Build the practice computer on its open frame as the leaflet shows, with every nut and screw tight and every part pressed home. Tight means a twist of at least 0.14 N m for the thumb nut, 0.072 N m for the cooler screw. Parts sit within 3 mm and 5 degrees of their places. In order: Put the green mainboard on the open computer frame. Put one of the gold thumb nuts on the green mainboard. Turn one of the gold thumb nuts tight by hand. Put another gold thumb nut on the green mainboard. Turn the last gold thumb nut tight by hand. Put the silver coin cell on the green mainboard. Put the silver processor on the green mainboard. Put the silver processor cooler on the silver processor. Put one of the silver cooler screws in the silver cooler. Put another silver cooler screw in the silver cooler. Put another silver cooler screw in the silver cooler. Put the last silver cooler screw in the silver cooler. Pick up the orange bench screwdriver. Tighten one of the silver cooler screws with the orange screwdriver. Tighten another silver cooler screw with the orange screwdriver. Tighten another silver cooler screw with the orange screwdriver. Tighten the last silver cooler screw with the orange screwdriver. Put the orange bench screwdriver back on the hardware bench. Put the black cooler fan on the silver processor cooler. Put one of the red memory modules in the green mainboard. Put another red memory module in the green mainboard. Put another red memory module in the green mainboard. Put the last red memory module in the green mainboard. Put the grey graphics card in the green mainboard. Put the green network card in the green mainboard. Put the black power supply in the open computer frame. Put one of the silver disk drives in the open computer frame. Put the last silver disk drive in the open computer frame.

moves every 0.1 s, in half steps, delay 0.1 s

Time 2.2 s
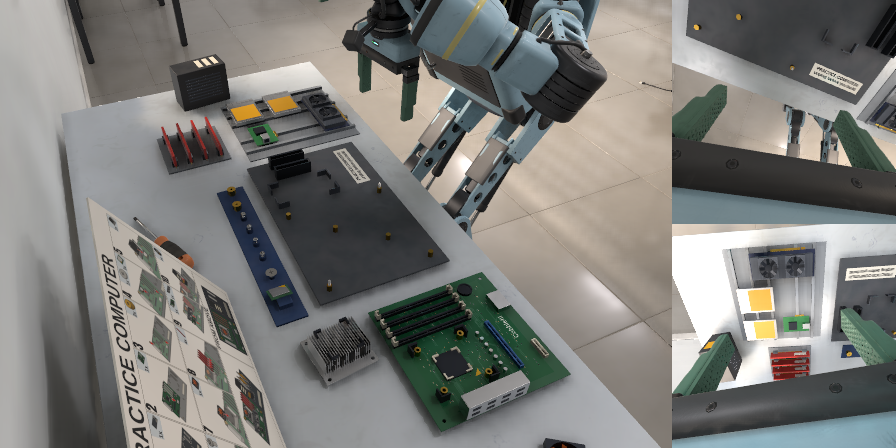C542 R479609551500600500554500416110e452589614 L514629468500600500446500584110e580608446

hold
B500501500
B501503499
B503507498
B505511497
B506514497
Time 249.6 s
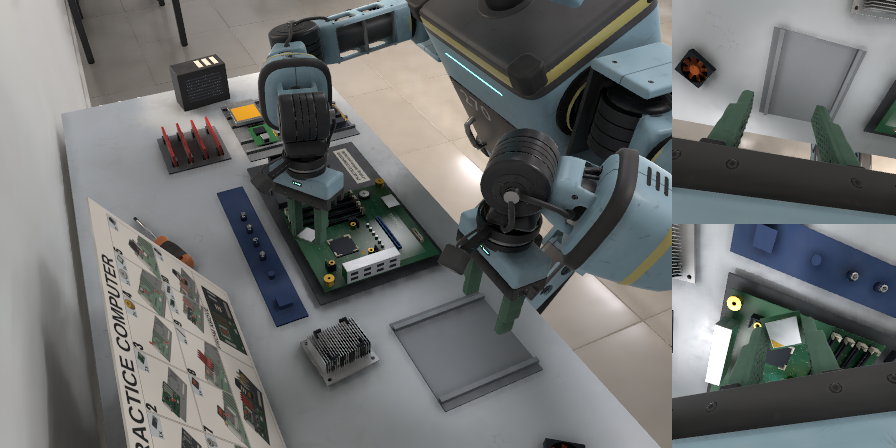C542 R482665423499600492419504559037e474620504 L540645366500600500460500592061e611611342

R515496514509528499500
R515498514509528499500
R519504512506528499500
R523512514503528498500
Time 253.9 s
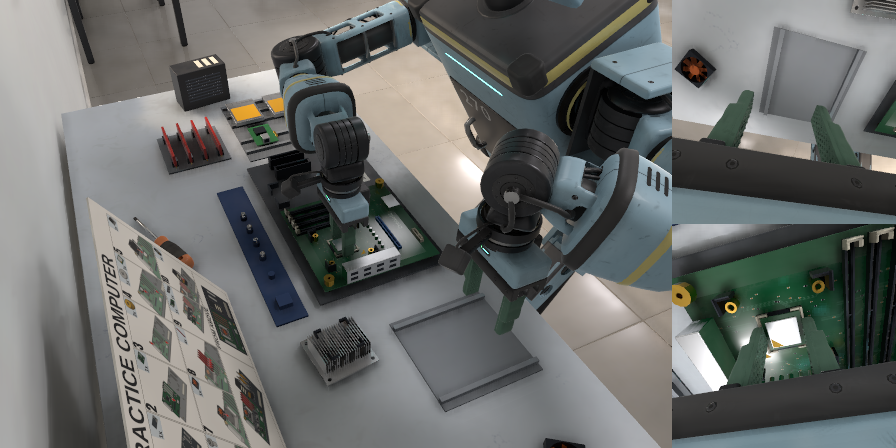C542 R495678431500600500461500592037e475628505 L540645366500600500460500592061e611611342

hold
hold
R498500501500500500514
R498500501500500500507
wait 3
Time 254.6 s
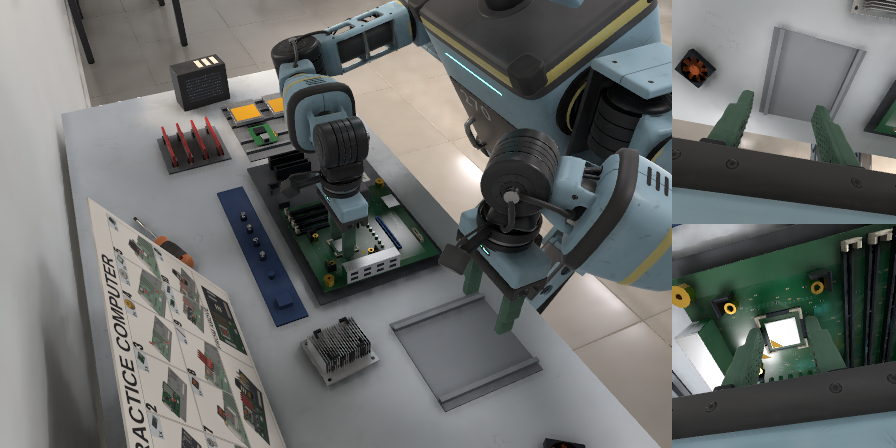C542 R494678431500600500461500592044e475628505 L540645366500600500460500592061e611611342

hold
R500494500
R501490497
R501488497
R500488500
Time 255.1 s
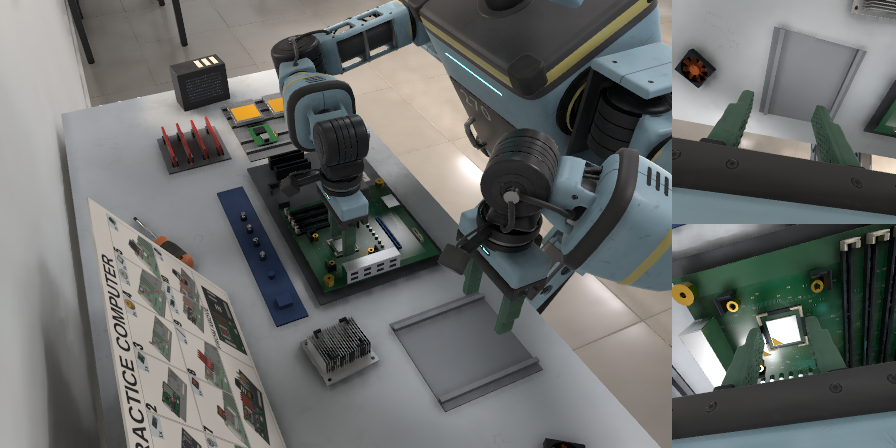C542 R494677430500600501461499592044e475627505 L540645366500600500460500592061e611611342

hold
hold
hold
R500500500500500500478
R500502500500500500460
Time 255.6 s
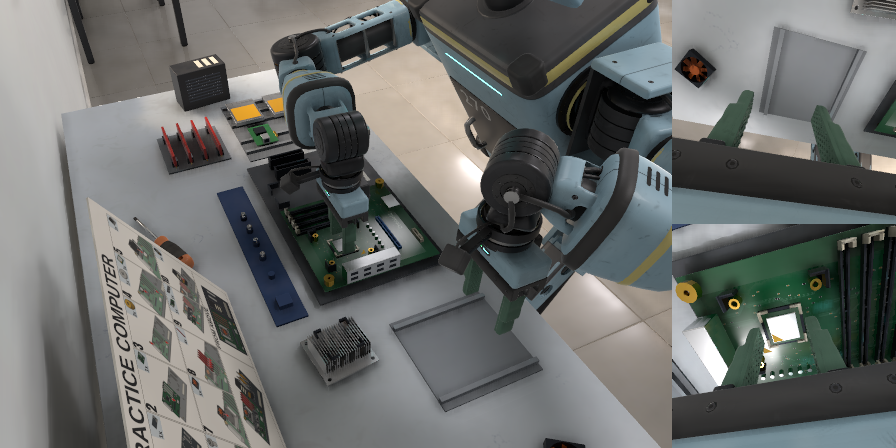C542 R494676431500600500461500592044e475627505 L540645366500600500460500592061e611611342

R502504499500500500460
R502504499
hold
R500502500
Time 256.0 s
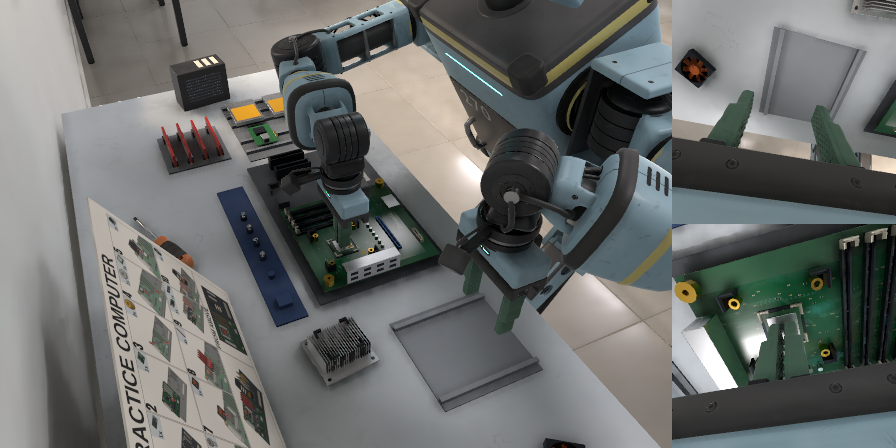C542 R495676430500600501461500592000e475627505 L540645366500600500460500592061e611611342

hold
hold
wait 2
R500502500
hold
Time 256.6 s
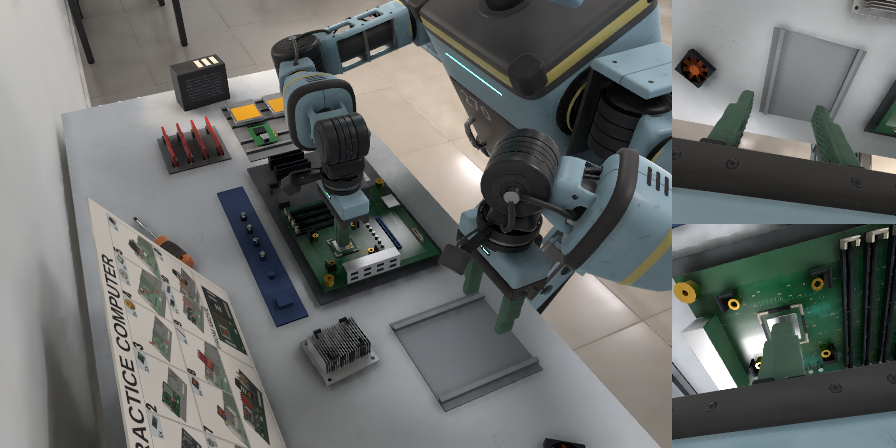C542 R495677430500600500461500592000e475627505 L540645366500600500460500592061e611611342

R501504502
hold
R498502501
hold
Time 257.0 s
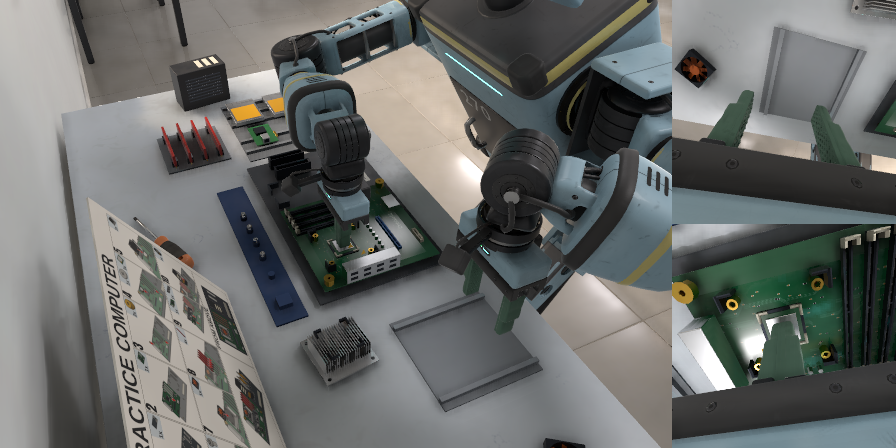C542 R495677431500600500461500592000e475628505 L540645366500600500460500592061e611611342

R500504500
hold
R502506499
hold
R503508501
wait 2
R503500501 L496502500
R503490501500498500514 L491502501500500500504
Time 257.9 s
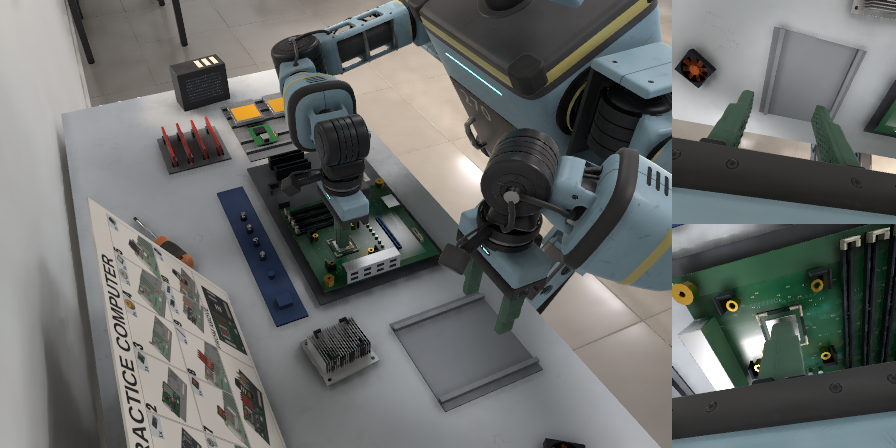C542 R495677431500600500461499592000e475628505 L540646366500600500460500592061e610612342

R500470500500498500508 L485504502500498500500
R497454502500498500509 L480504505
R493454504499494498500 L472506508500498500500
R486462508500486500500 L467508508500498500500
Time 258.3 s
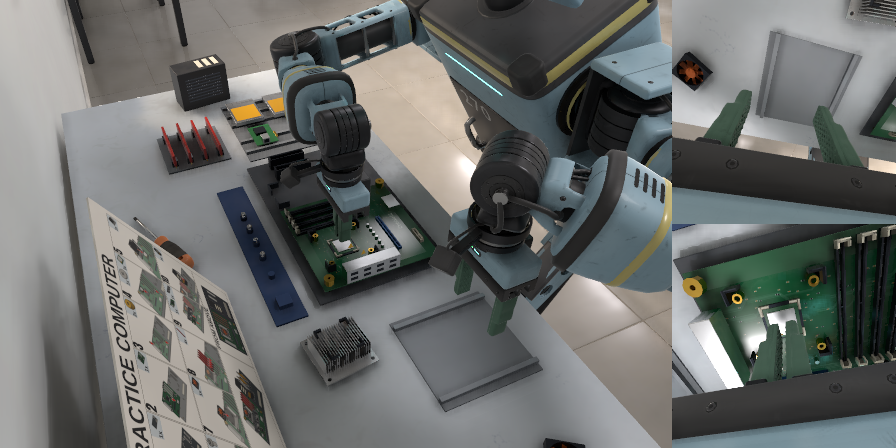C542 R494670431500600500459500591011e474624505 L536646367500600500459500591065e605612341

R474476511500478500500 L465508507500498500500
R465492516500470500500 L465506507500496500500
R460500519500468500500 L463506508500496500505
R463500520500466500500 L463508508500498500503
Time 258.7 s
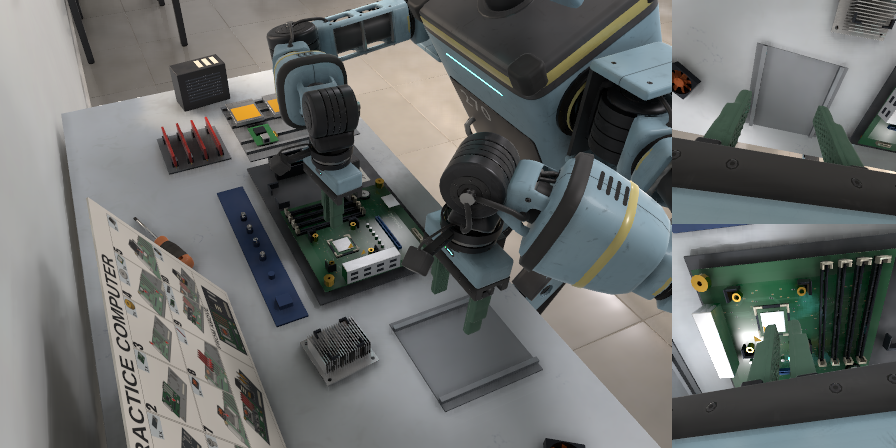C542 R488666434500600500443500582011e472621510 L529648368500600500457500590065e597613341

R465500519500466500505 L464508506500498500500
R465502519500468500503 L464508506498496501500
R463500520500468500500 L464508506
R463498520500466500500 L462508507500498500504
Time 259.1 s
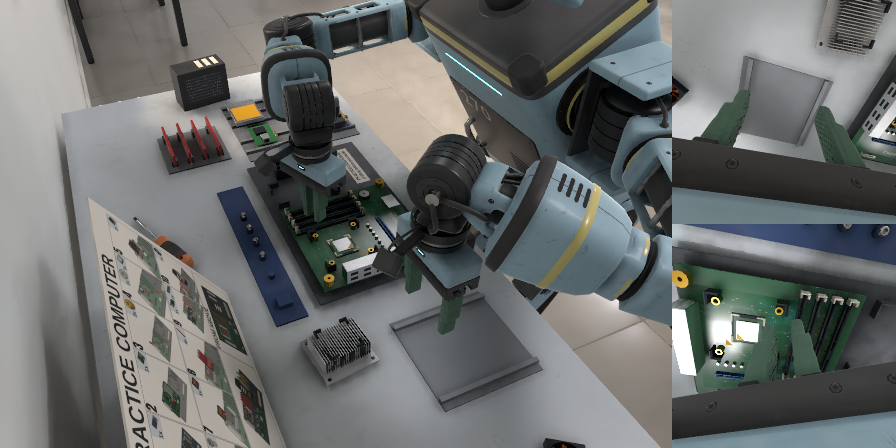C542 R481666438500600500424500565014e470621515 L521650370500600500455500589068e589614341

R465498519500466500500 L463510508
R465500519500468500500 L463510508500496500500
R466500518500468500500 L463510508
R466500518500468500505 L465508507501498502500e469496507
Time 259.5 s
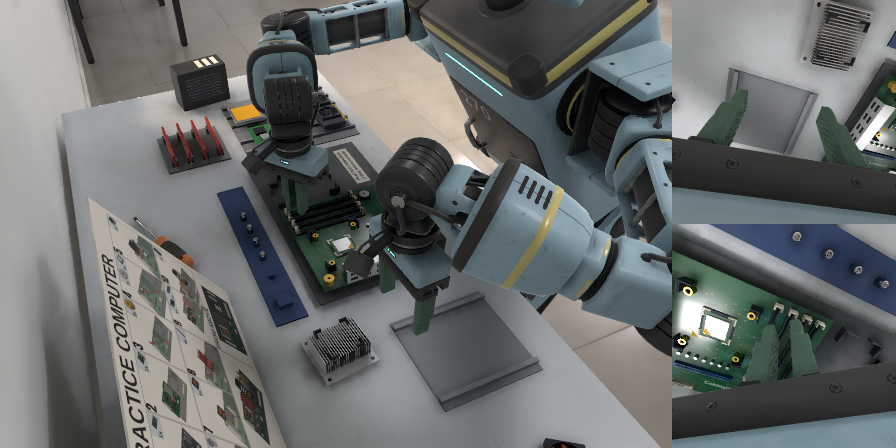C542 R473666443500600500410500544014e469620520 L512652372500600500453500588072e580615343

R465502519500466500500 L464510506501498502500
R462502518500466500500 L464512506498496501503
R464500517500468500500 L469518507
R464500517500468500500 L473522509
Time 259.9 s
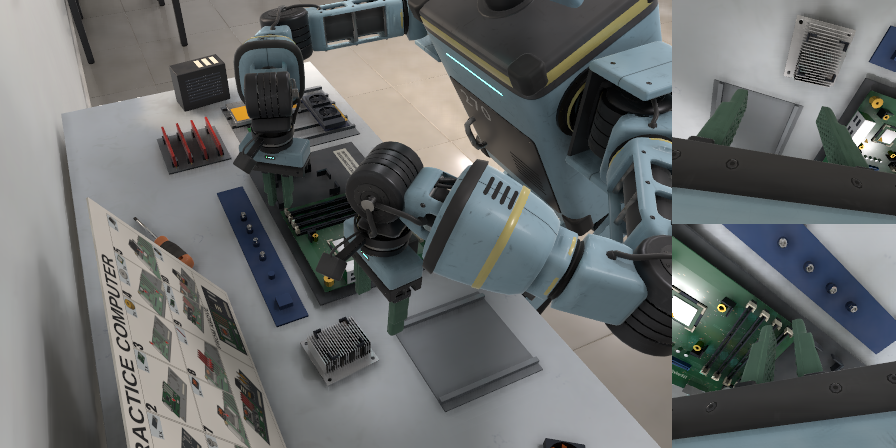C542 R465666447500600500402500519019e468620524 L504654373500600500451500587074e574615345

R465500519501466502500 L473524509
R466500518501466502500 L473524509
R465500519500466500500 L475526508
R465500519500468500500 L479530508
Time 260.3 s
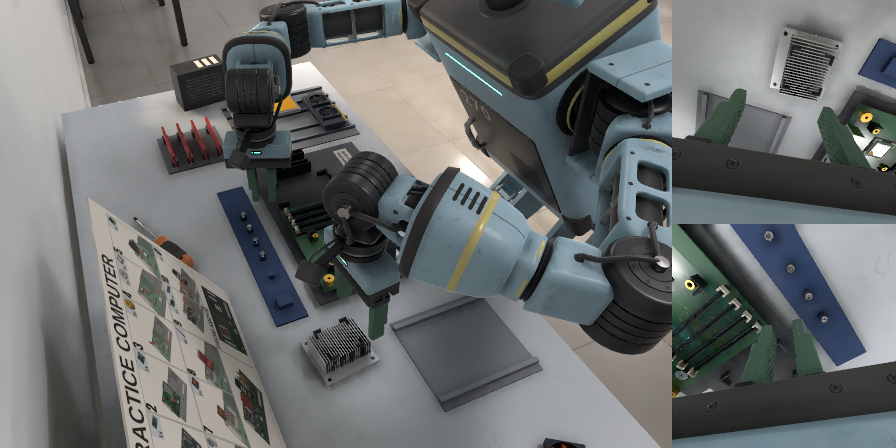C542 R457666451500600500400500494019e467619527 L499660375500600500451500587075e569617347

R464498517500468500500 L480532510
R464500517500470500500 L481530507
R470500516500474500500 L484524508
R477500512500478500504 L487518506
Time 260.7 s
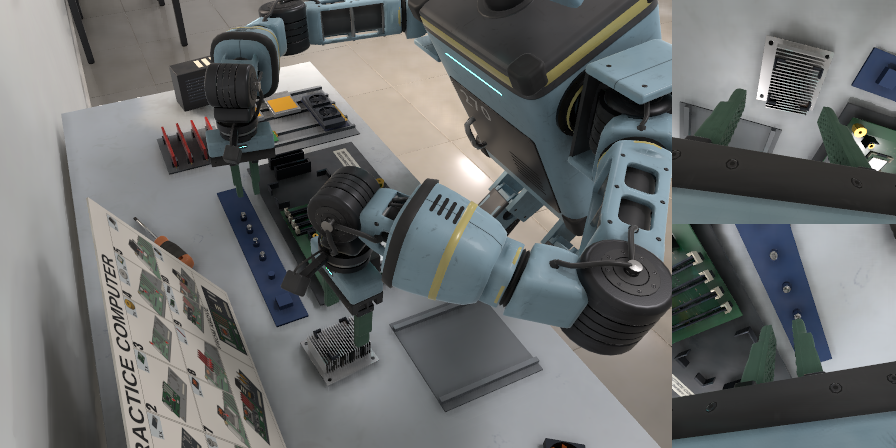C542 R449666455500600500404500471019e467618530 L494666377500600500451500587075e565620349

R485500507500484500500 L491512505
R490500503500490500500 L495508503
R494498501500496500497
hold
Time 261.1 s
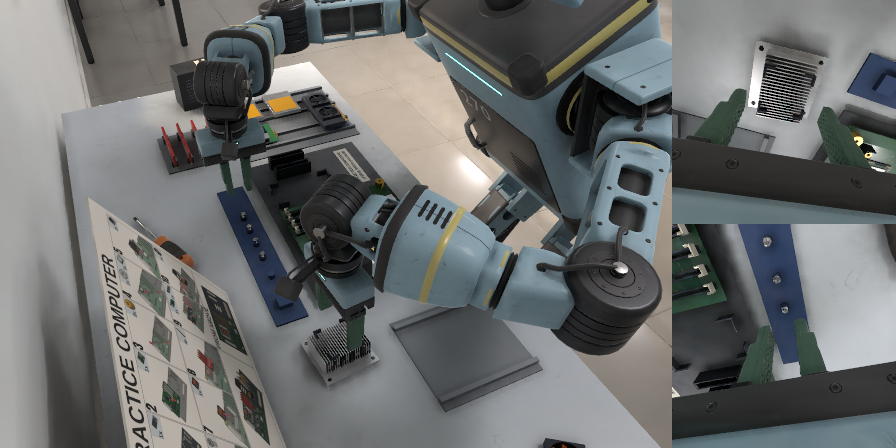C542 R446666457500600500408500460023e467618530 L492669378500600500451500587075e564621349

L500500500
hold
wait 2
L499506498
L499512498500498500503
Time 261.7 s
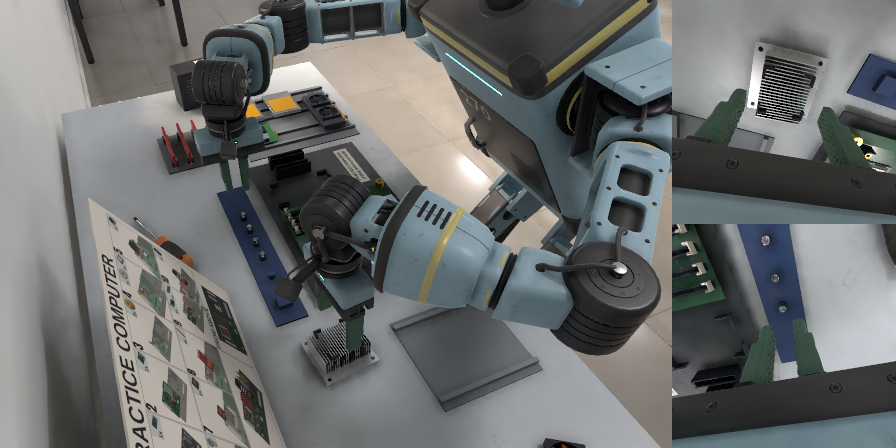C542 R446666457500600500408500460020e467618530 L492669378500600500451500587075e564622349

L500518500
L498524501500500500493
L498534501
L499540503500500500494e501510502
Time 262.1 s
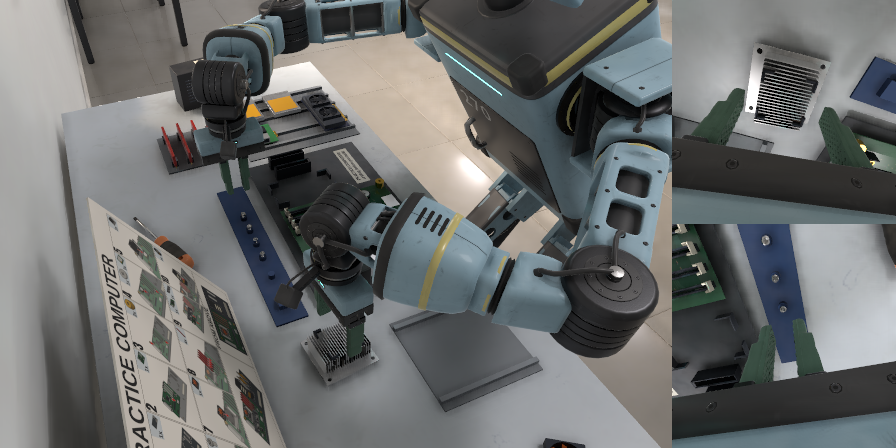C542 R446666457500600500408500461020e467618530 L492673378500600500450500587071e564624350

L499536503
L500526500
L502520499
L502514499
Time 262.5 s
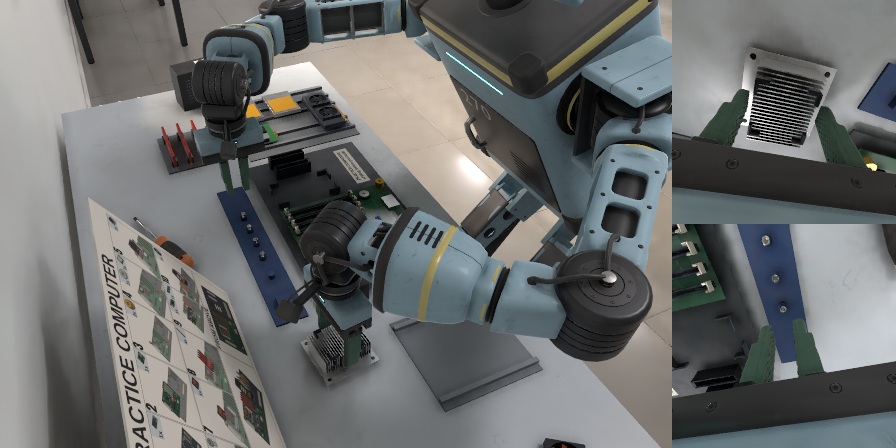C542 R446666457500600500408500461020e467618530 L492681378500600500450500587069e564626350

R500500500 L502508499
L500502500500500500503
hold
L500498500501500502496
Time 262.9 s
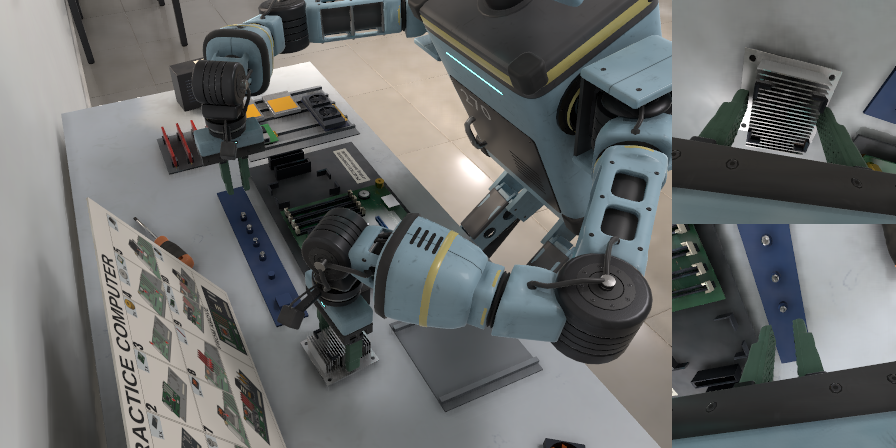C542 R446666457500600500408500461020e467618530 L492682378500600500450500587072e564626350

hold
hold
hold
L500502500500500500477
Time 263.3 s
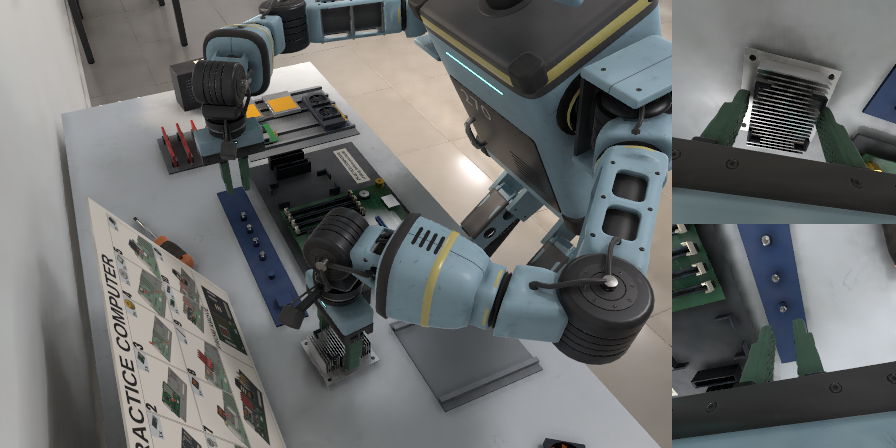C542 R446666457500600500408500461020e467618530 L492682378499600500450499587068e565626350

hold
hold
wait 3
L500494500
L500484500
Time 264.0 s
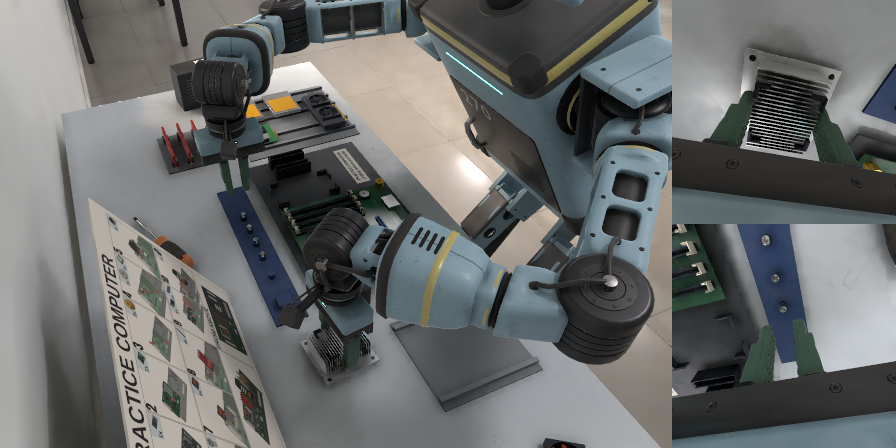C542 R446666457500600500408500461020e467618530 L492682378499600500450500587058e565626350

L500472500
L500462500
L500450500
L499442503
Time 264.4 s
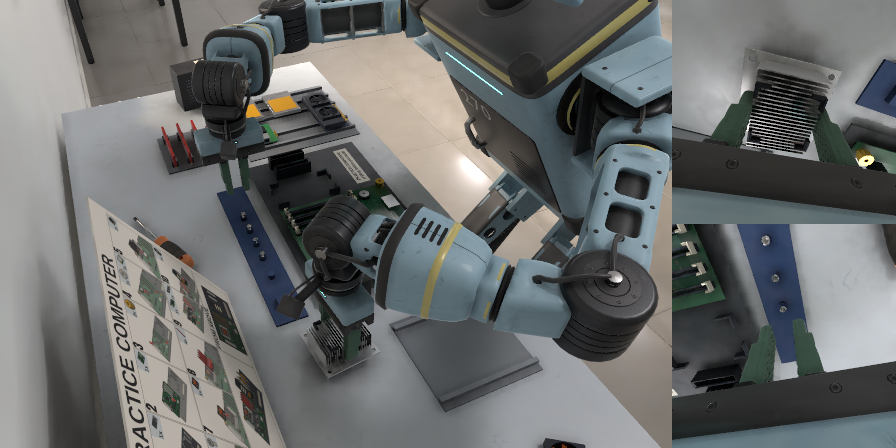C542 R446666457500600500408500461020e467618530 L492674378499600500450499587058e564623349

L500440507
L499442514499502498500e488470503
L500454531
L498470548500502500500
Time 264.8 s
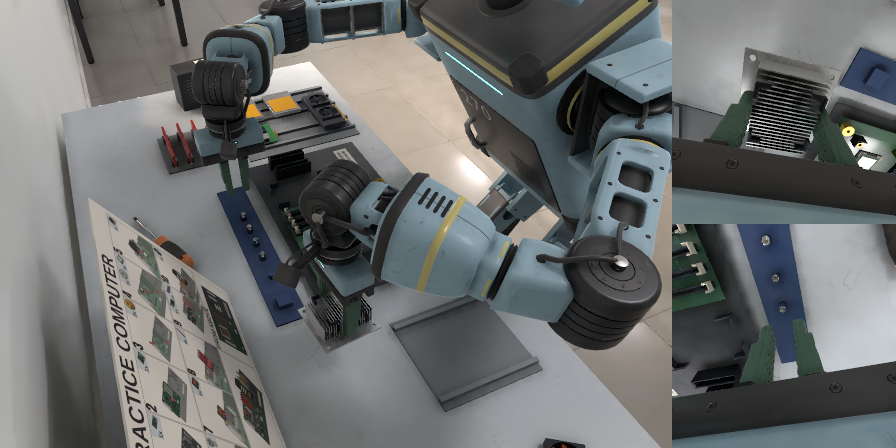C542 R446666457500600500408500461020e467618530 L492662382500600500451500587058e562618350

L502484564500504500500
L505494574500506500500
L505500579
L503500578502504499500
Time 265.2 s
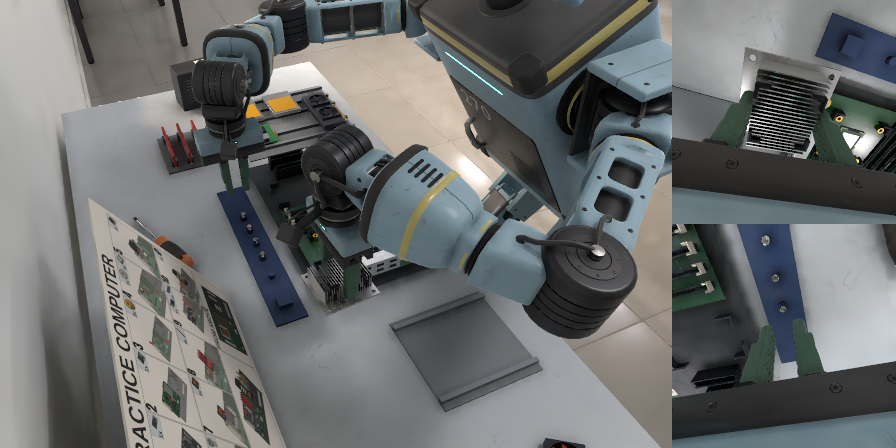C542 R446666457500600500408500461020e467618530 L493660397500600500454500589058e556618353

L502498576502504499500e462496523
L500500577500506500500
L502500576
L501500574500504500500
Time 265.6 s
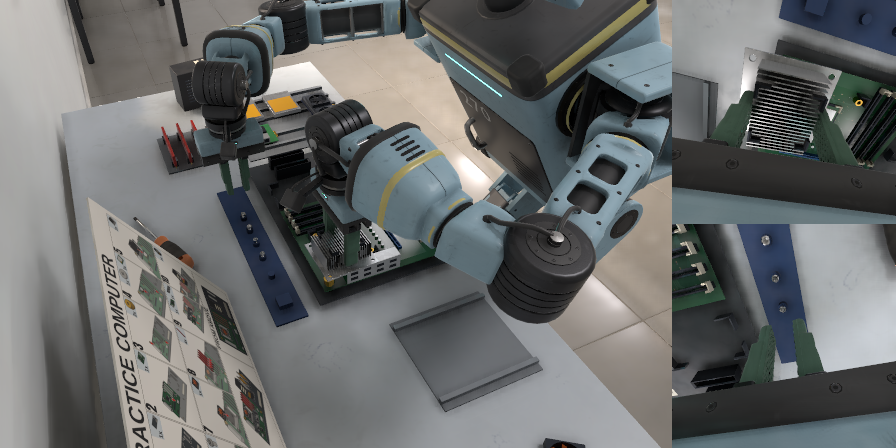C542 R446666457500600500408500461020e467618530 L494660414500600500457500590058e547618360

L501502574500504500500
L500504570500504500500
L502516553503504501500
L502528531
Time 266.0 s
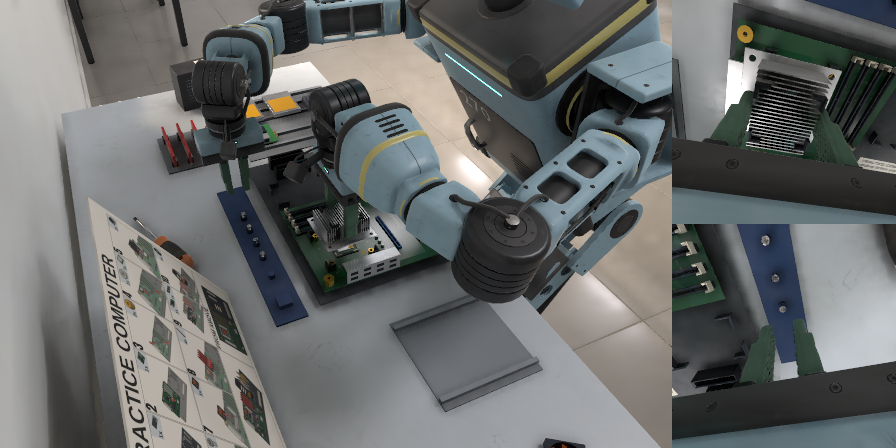C542 R446666457500600500408500461020e467618530 L494662429500600500460500591058e539620367

L503534512
L499534503500500500500e501510502
L500526500
L500516500
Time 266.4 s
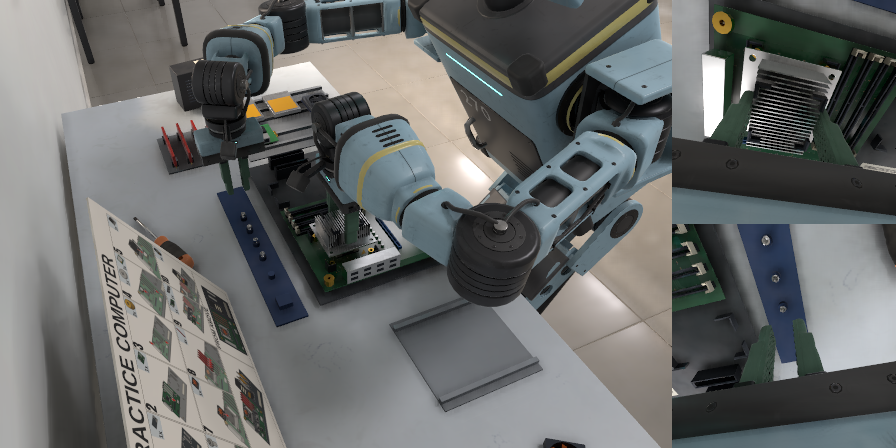C542 R446666457500600500408500461020e467618530 L494669431500600501460500592058e539623368

L502508499
hold
hold
hold
L500502500
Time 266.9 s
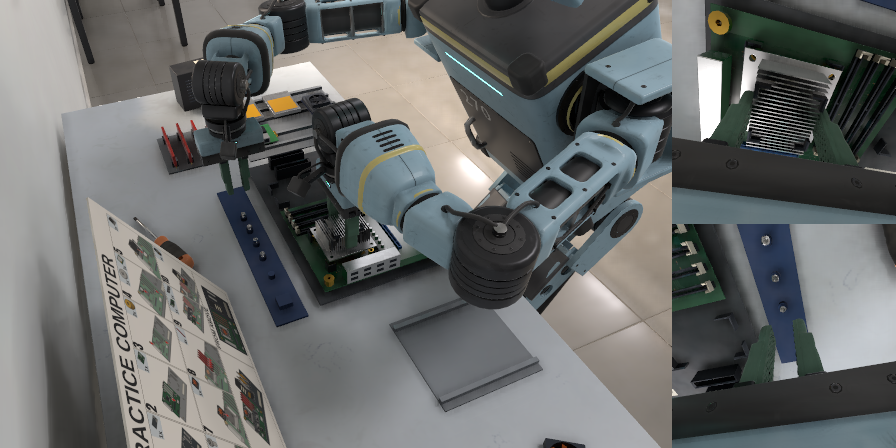C542 R446666457500600500408500461020e467618530 L495671430500600501460499592058e539623367

L498504501
L498506501
L500506500
L500504500
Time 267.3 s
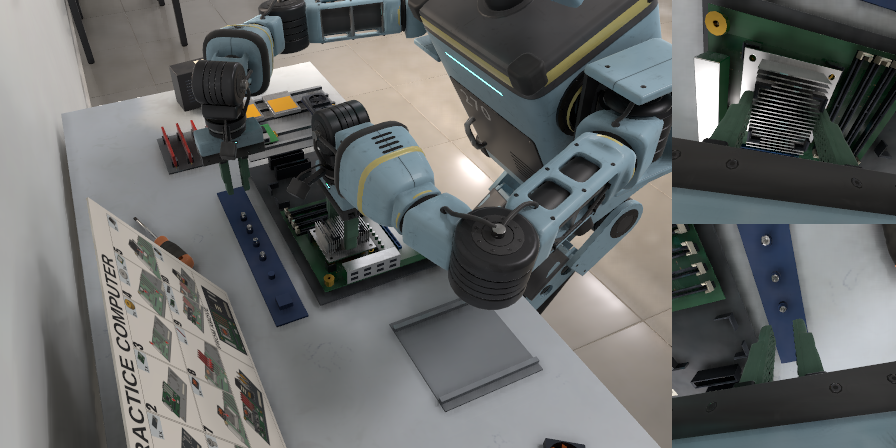C542 R446666457500600500408500461020e467618530 L494672431500600501460499592058e539624368

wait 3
L501500502
hold
L500500500
L499502498
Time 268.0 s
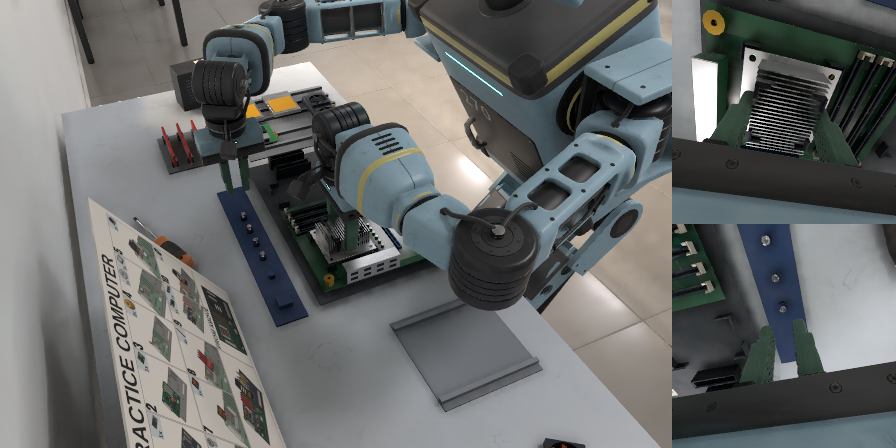C542 R446666457500600500408500461020e467618530 L494672431500600501460499592058e539624368

hold
L502502499
hold
L500502500
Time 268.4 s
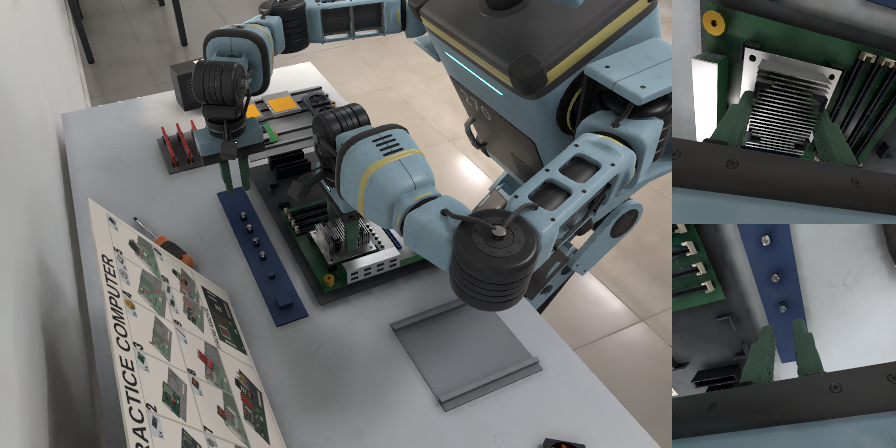C542 R446666457500600500408500461020e467618530 L494673430500600501460499592058e539625367

hold
L500500500498500501500
L501500502
L501500502
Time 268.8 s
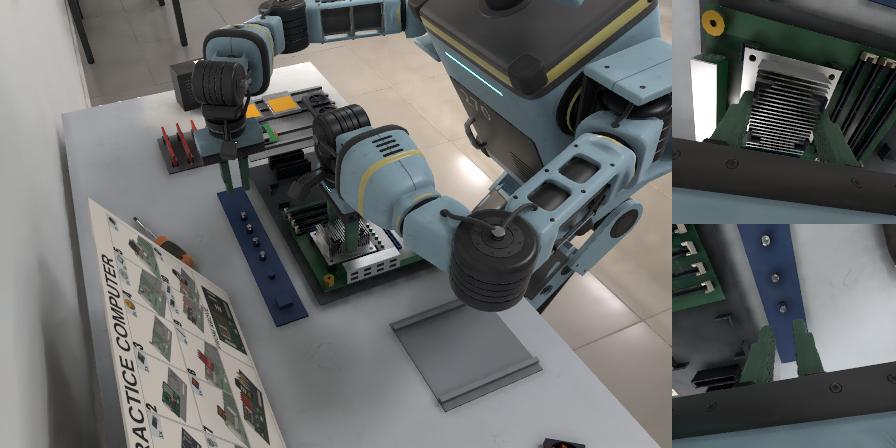C542 R446666457500600500408500461020e467618530 L495673431499600500460500592058e539625368

L500502500
L500502500
hold
L500502500
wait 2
L500504500500500500514
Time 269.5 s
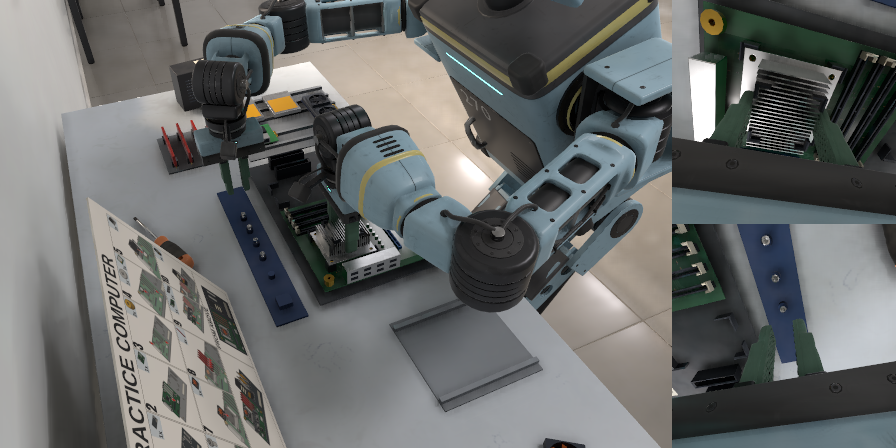C542 R446666457500600500408500461020e467618530 L495673431499600500460499592058e539625368

L500502500500500500509
hold
hold
hold
R500502500 L500490500
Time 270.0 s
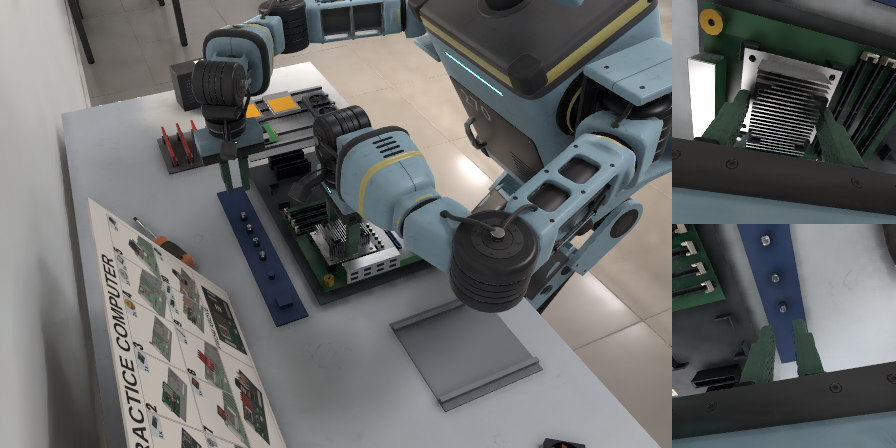C542 R446666457500600500408500461020e467618530 L495674431499600500460499592067e539625368

R500504500 L500480500
R501506502 L500466500
R499508503 L502454499
R498510501 L505444490
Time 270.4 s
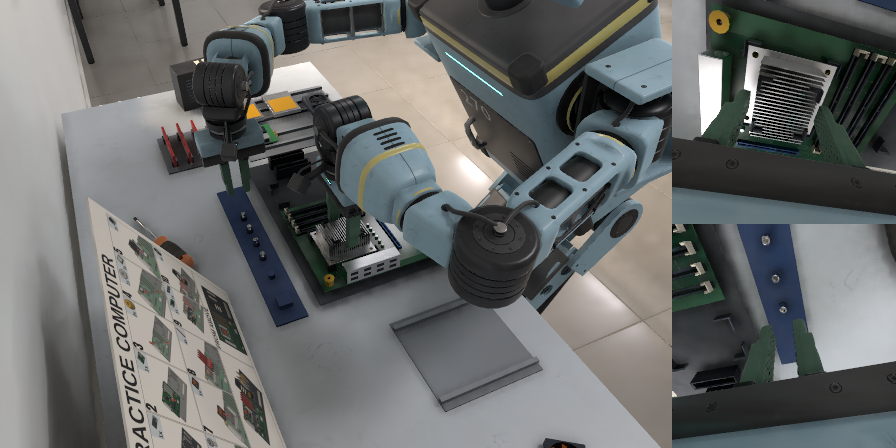C542 R446667457500600500408500461020e467619531 L495667431499600500460499592067e539622368

R498514501 L512444477
R500514500 L523460456
R498514501 L534478437e551484453
R500516500 L540486427
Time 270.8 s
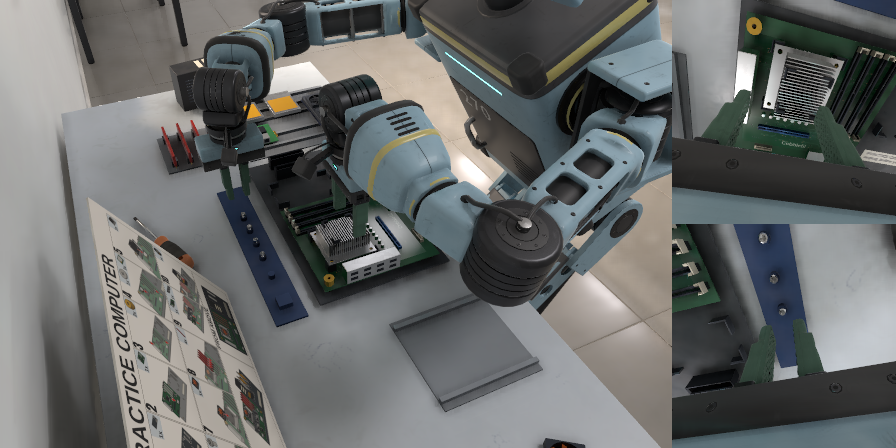C542 R446670457500600500408500461020e467620531 L499658421499600500460499592067e545617361

R501516502 L541486424
R499514503 L541484424
R499516503500500500503 L540484422
R501516502 L538486423
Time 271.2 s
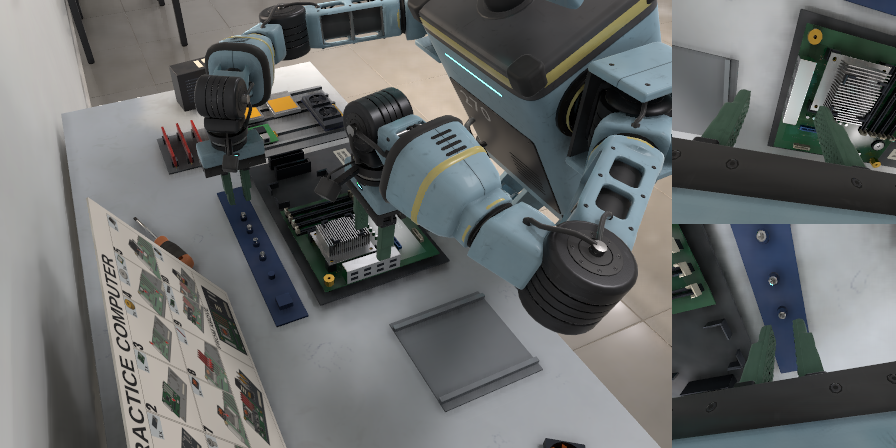C542 R446674458500600500408500461020e467622531 L508654404499600501460499592067e561616350

R501516502 L541488424499500498500
R499514503 L542488426e575490473
R498514501500500500503 L538488431
R498512501500500500503 L531490439
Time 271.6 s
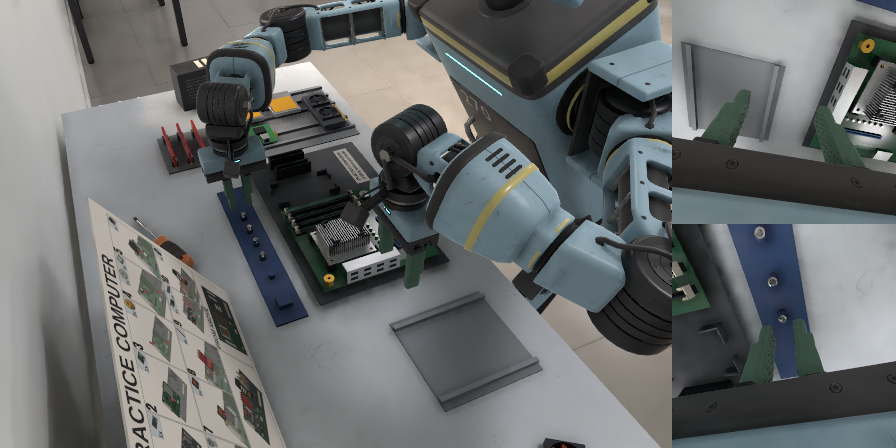C542 R446677458500600500408500461023e467623532 L516651388499600500460499592067e577615344

R501512502500500500496 L526492450
R500506500 L519494465
R500504500 L511496479
L505498490
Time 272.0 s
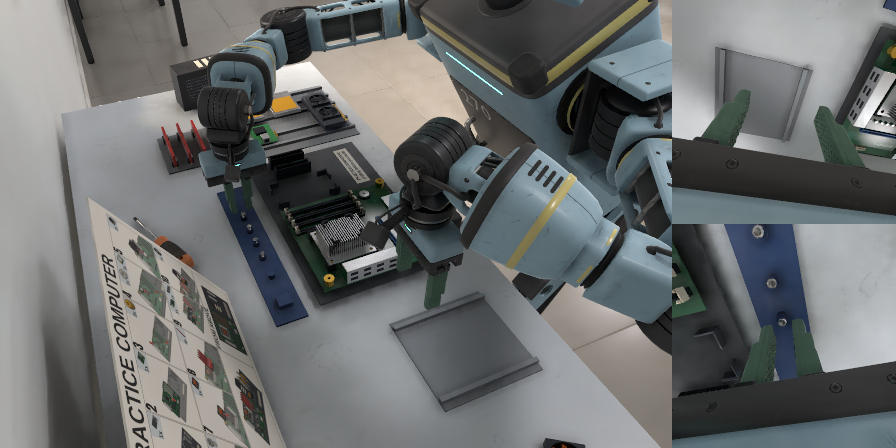C542 R446678458500600500408500461019e467624532 L521650380500600500460500592067e585614342

hold
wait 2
R500502500
R500506500500500500503
R500512500
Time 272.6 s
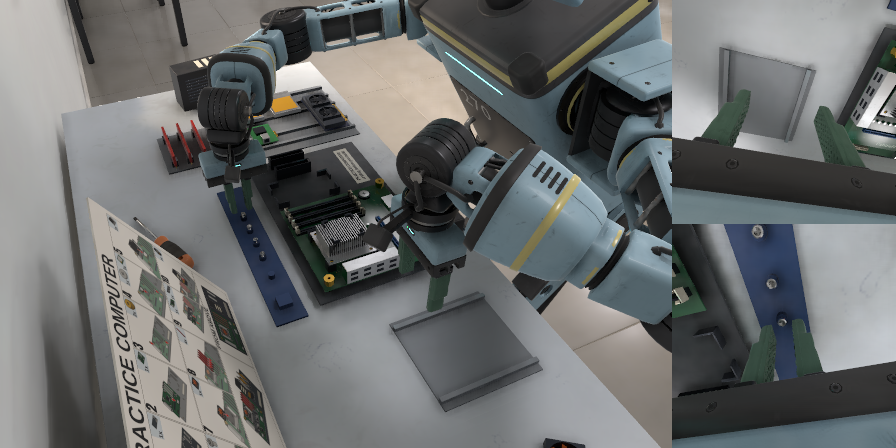C542 R446679458500600500408500461019e467624532 L521650379500600500460500592067e586614342

R501514502500500500496
R503512501
R502508499498500501500
hold
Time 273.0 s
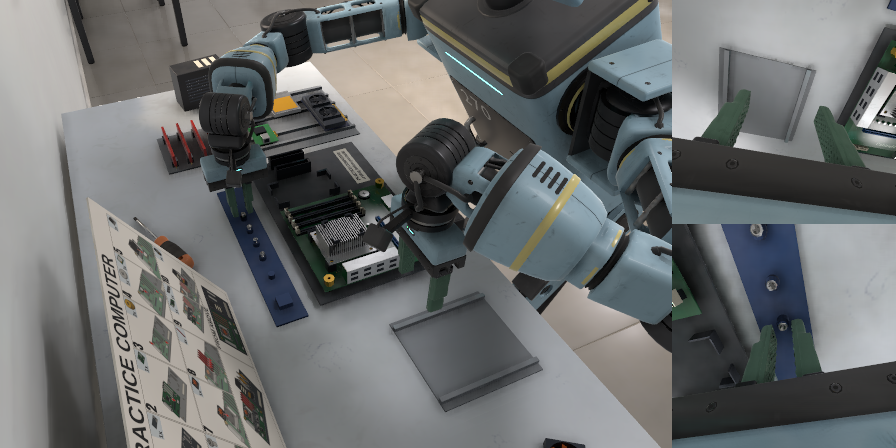C542 R446681458500600500408500461018e467626532 L521650380500600500460500592067e586614342

hold
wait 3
R500500500500498500495
hold
R500500500500500500496
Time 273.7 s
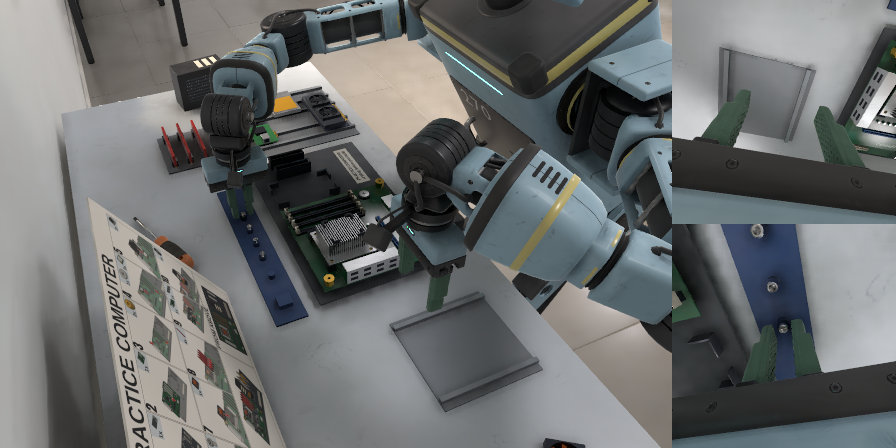C542 R446682458500600500408500460013e467626532 L521650380500600500460500592067e586614342

hold
R500500500500500500497
hold
hold
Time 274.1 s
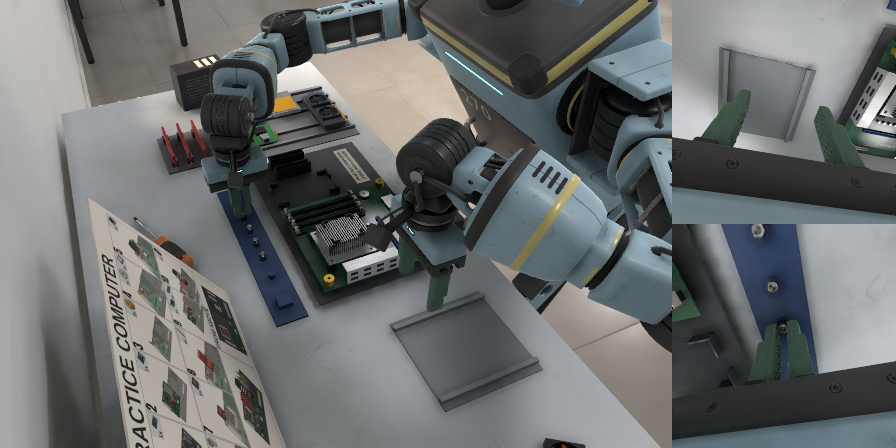C542 R446682458500600500408500460008e467626532 L521650379500600500460500592067e586614342

hold
R498494501
R498486501
R500476500
R500466500
R501454502
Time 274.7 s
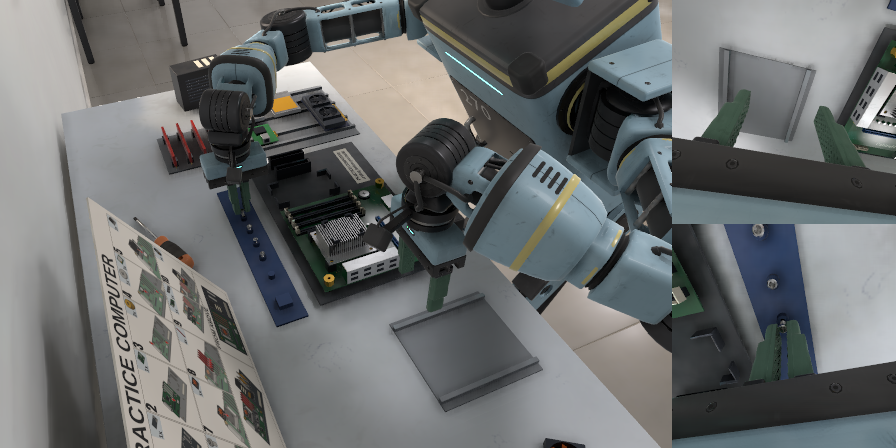C542 R446677458500600499408500460008e467623532 L521650379500600500460500592067e586614342

R505446501
R516448495
R528456492
R548472487
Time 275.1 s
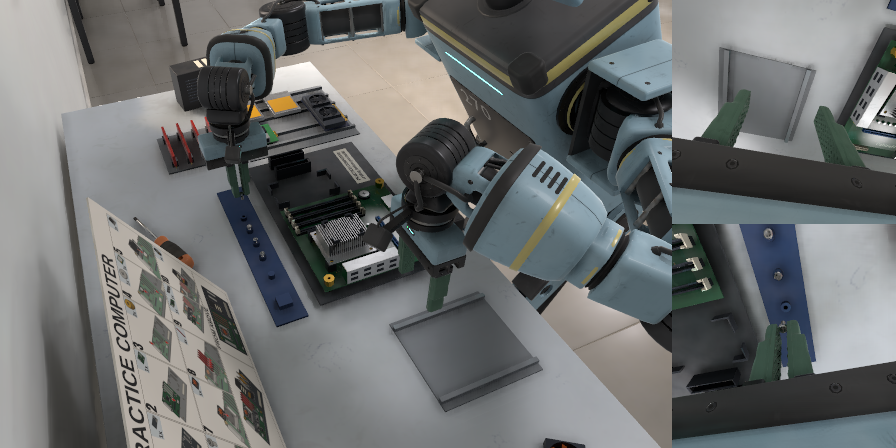C542 R448667458500600499408499460008e467618532 L521650380500600500460500592067e586614342

R565488484
R574496483
R576498482
R573500482
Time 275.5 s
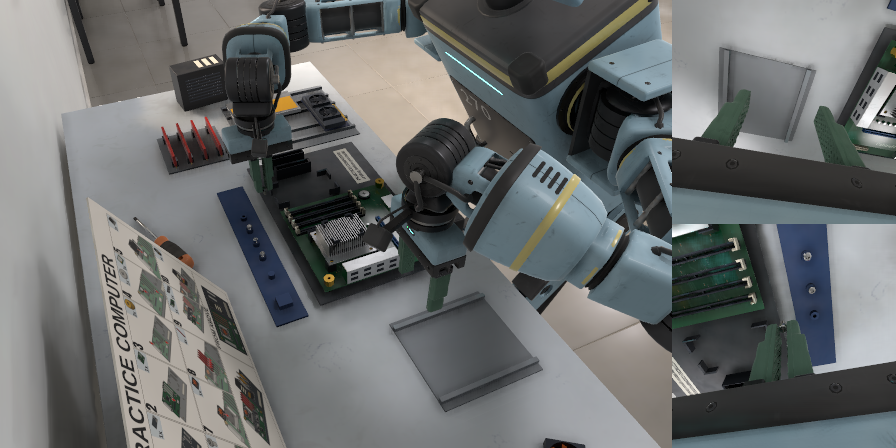C542 R463664454499600499408499460008e467619530 L521650379500600500460500592067e586614342

R572500480
R573500482
R574502483
R574502483
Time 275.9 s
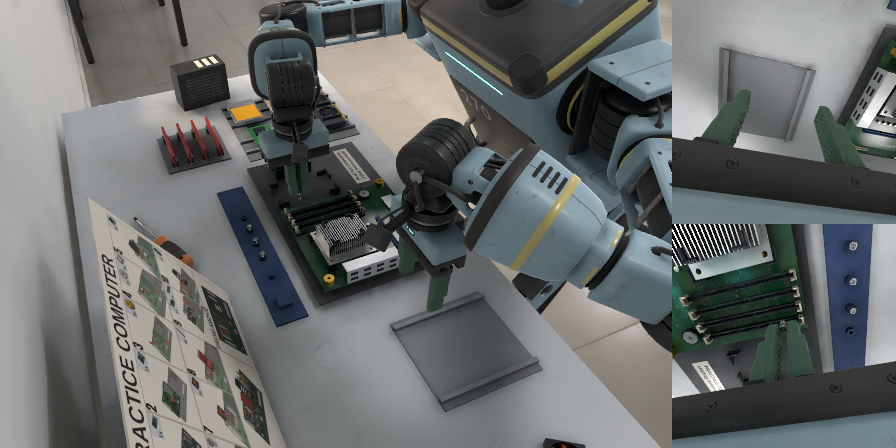C542 R479664450499600499408499460008e468619525 L521650379500600500460500592067e586614342

R574504483e507498465
R563514485
R550522486502500499500
R535526488
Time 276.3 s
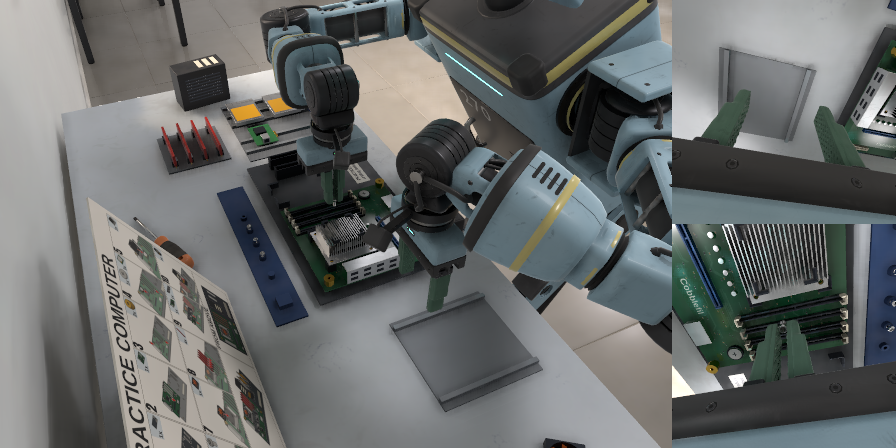C542 R493666446500600500408499460008e469621518 L521650379500600500460500592067e586615342

R525528492
R517520494
R511512496
R507506496
